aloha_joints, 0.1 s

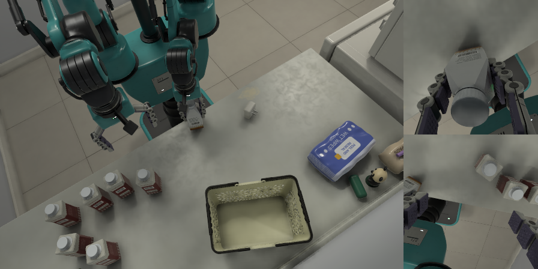R joints 9 0 114 0 90 -9, 426 -239 269, 0 0 -100, 0 -100 0, 116. L joints -35 24 160 -1 86 13, 340 -34 68, 6 -3 -100, -38 -92 0, 51. Torso joints 160. Camera 839 -187 884, -45 15 -88, 51 85 -12
[-0.613, 0.414, 2.786, -0.017, 1.502, 0.221, 0.44, 0.151, 0.002, 1.995, 0.000, 1.571, -0.151, 1.00, 0.160]

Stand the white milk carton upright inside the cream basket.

[-0.612, 0.212, 2.543, -0.018, 1.502, 0.221, 0.38, 0.151, -0.001, 1.994, 0.000, 1.570, -0.150, 1.00, 0.160]
